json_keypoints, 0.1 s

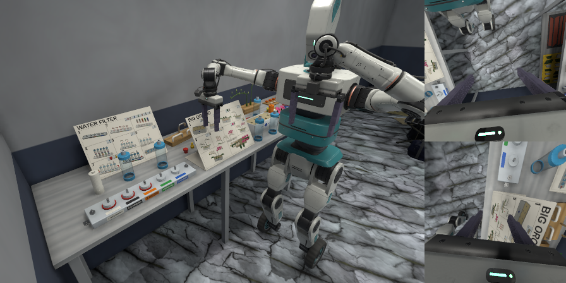R 440 -312 1038, 0 0 -100, 0 -100 0, 74. L 406 170 1185, 0 0 -100, 0 100 0, 128. Base. Camera 1117 472 1516, -58 -66 -48, -75 67 -2
{"right": {"points": [440.1, -311.5, 1158.4, 439.8, -264.9, 1038.3, 440.0, -358.5, 1038.4]}, "left": {"points": [406.6, 170.0, 1305.4, 406.5, 243.9, 1185.3, 406.4, 95.9, 1185.4]}, "base": [0.0, 0.0, 0.000]}

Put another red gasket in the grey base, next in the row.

{"right": {"points": [440.0, -311.8, 1158.4, 439.5, -264.9, 1038.4, 439.8, -358.6, 1038.4]}, "left": {"points": [406.0, 169.9, 1305.6, 406.0, 243.8, 1185.6, 406.0, 95.8, 1185.7]}, "base": [-64.9, 0.0, 0.002]}
